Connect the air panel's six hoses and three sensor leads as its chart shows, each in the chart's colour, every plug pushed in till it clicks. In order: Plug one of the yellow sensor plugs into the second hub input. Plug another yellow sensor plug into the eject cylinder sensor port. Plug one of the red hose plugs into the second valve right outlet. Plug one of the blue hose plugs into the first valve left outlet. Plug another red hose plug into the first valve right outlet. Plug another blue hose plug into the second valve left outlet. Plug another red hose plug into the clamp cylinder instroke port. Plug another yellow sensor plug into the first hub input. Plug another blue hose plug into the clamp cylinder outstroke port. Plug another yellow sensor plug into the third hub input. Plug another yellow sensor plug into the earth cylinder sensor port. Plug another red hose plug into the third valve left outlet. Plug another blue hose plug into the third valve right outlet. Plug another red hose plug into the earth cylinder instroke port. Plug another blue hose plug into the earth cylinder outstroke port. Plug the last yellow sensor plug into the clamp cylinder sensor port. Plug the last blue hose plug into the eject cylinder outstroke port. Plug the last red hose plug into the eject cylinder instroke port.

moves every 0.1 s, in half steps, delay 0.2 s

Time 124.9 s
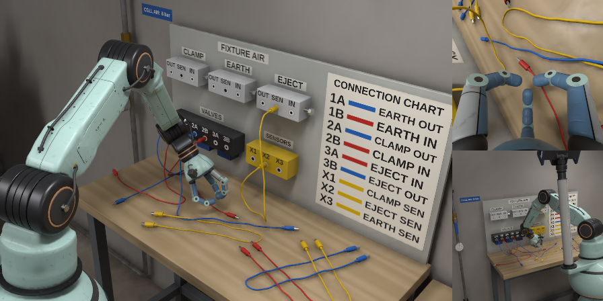C526 R493705578555577468434564539020t500481632i515509632m485509633e440590545

R500502498
hold
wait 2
R515516490
R530530480
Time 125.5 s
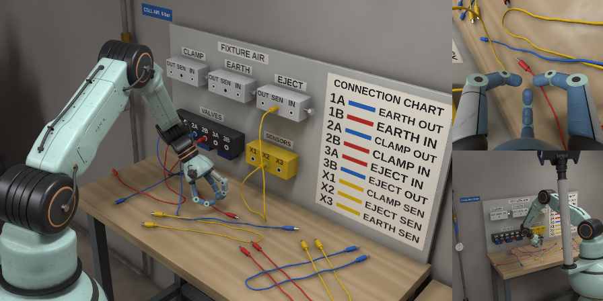C526 R493705578555577468433564539020t500481632i515509632m485509633e440590545

R532534480
R524530485
R515528490
R509524495
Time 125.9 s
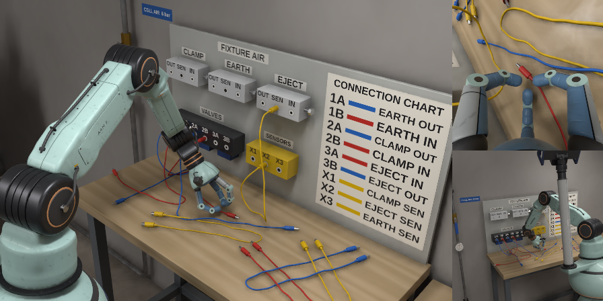C526 R499711574555577468433564539020t500481632i515509632m485509633e444594545

R504514499
Rt500505500i496499500m504498500
R502508498498500500500i496500501
Rt500505500m504499501
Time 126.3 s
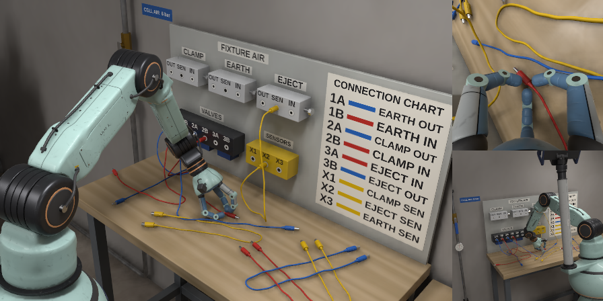C526 R499714574555577469433563539018t500482632i516507631m485507632e445596545

Rt500504500i496500501m504500501
Rt500504500i496500501m504500501
Rt500499500i495500500m505499500
Ri495499500m501501500
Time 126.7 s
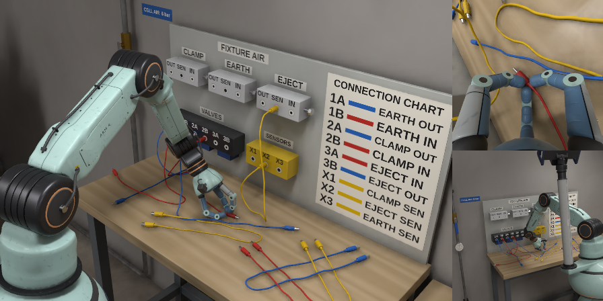C526 R500714574555577468433563539008t500487632i511505632m489505633e445596545

Ri495499500
R502506498t500503499i497500498m504500498
Rt500505498i495499496m507498496
Rt500506497i495499495m508498495
